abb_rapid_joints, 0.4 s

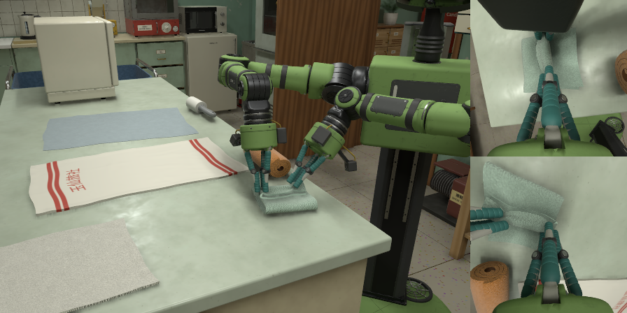R joints -36 95 42 123 96 -74 -51, 416 -328 43, 26 18 -95, 97 -6 25, 9. L joints 91 -17 -92 100 -130 79 -96, 368 -262 46, 51 -44 -74, -62 -78 3, 8. Torso joints 584. Camera 1226 -96 466, -87 -32 -38, -35 94 0
T_ROB_R: MoveAbsJ [-36.4,95.4,41.7,122.9,95.9,-73.6,-51.1], vmax, fine, tool0;
T_ROB_R: g_MoveTo 8.5;
T_ROB_L: MoveAbsJ [91.3,-16.8,-91.6,99.8,-130.4,79.0,-96.4], vmax, fine, tool0;
T_ROB_L: g_MoveTo 8.0;
Set_torso [583.6];

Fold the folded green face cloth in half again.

T_ROB_R: MoveAbsJ [-35.5,92.3,41.3,124.4,94.3,-75.4,-51.7], vmax, fine, tool0;
T_ROB_R: g_MoveTo 4.4;
T_ROB_L: MoveAbsJ [91.0,-18.4,-92.4,99.5,-131.0,79.5,-95.0], vmax, fine, tool0;
T_ROB_L: g_MoveTo 5.0;
